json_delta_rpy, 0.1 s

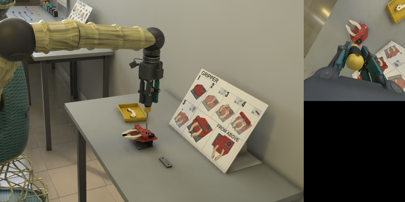R 724 -225 230, 1 0 -100, 66 75 1, 31. Base. Camera 626 -1440 769, 8 91 -41, 100 -6 7

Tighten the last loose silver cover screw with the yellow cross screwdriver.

{"arm": {"position": {"x": 0.1, "y": 0.5, "z": 0.5}, "rotation": {"roll": 0.0, "pitch": 0.2, "yaw": 2.6}, "grip": 0.00}}
